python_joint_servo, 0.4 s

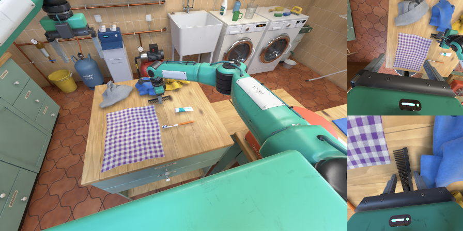R joints 81 15 -99 57 88 -75 -49, 737 -103 832, 0 0 -100, 100 3 0, 48. L joints 93 26 -66 76 86 -116 50, 673 163 1182, 0 0 -100, 0 -100 0, 110. Torso joints 644. Base. Camera 129 -21 1428, 59 -17 -78, -28 -96 0
right.servo_j([1.406, 0.257, -1.726, 0.990, 1.539, -1.315, -0.852])
right.gripper.move(0.048)
left.servo_j([1.631, 0.446, -1.150, 1.322, 1.509, -2.017, 0.874])
left.gripper.move(0.110)
torso.move(0.644)
base.move(0.000, 0.000, 0.000)

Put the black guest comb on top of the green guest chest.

right.servo_j([1.402, 0.255, -1.725, 0.983, 1.539, -1.315, -0.857])
right.gripper.move(0.040)
left.servo_j([1.632, 0.443, -1.151, 1.317, 1.508, -2.016, 0.871])
